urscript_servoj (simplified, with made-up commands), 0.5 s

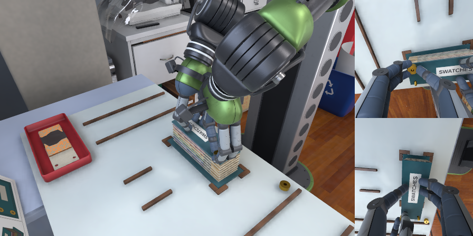R joints -46 15 59 -33 -44 -126, 462 117 98, 0 0 -100, -98 -18 0, 20, tips 0 -19 146, 12 18 147, -12 17 146. L joints 8 9 67 34 -92 63, 482 217 95, 1 4 -100, -26 -96 -4, 7, tips 0 12 146, 12 -12 146, -12 -11 147. Torso joints 815. Base. Camera 749 465 446, -46 -66 -60, -81 59 -3
right: servoj([-0.8080, 0.2535, 1.0348, -0.5737, -0.7734, -2.2025])
right: rq_move(214)
right: set_thumb([0.000, -0.019, 0.146])
right: set_index([0.012, 0.018, 0.147])
right: set_middle([-0.012, 0.017, 0.146])
left: servoj([0.1326, 0.1585, 1.1648, 0.5987, -1.6037, 1.1019])
left: rq_move(241)
left: set_thumb([0.000, 0.012, 0.146])
left: set_index([0.012, -0.012, 0.146])
left: set_middle([-0.012, -0.011, 0.147])
set_torso([0.815])
set_base([0.000, 0.000, 0.0000])

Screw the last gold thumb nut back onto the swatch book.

right: servoj([-0.8073, 0.2559, 1.0309, -0.5734, -0.7723, -2.2028])
right: set_index([0.012, 0.018, 0.146])
right: set_middle([-0.012, 0.017, 0.147])
left: servoj([0.1324, 0.1680, 1.1349, 0.5969, -1.5878, 1.0874])
left: set_thumb([0.000, 0.013, 0.145])
left: set_index([0.012, -0.011, 0.146])
left: set_middle([-0.012, -0.011, 0.146])
set_base([0.000, 0.000, -0.0004])
